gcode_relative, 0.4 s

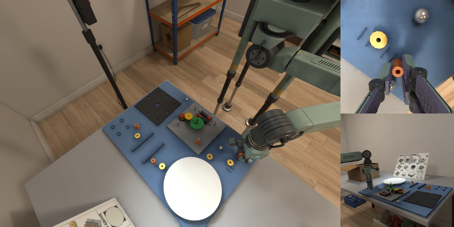R 586 186 49, 0 0 -100, -76 -65 0, 14. Base. Camera 894 138 666, -34 -40 -85, -71 70 -4

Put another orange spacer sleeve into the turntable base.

G91 G1 X-2.4 Y-13.0 Z50.5 A0.0 B0.0 C0.0 S8.1
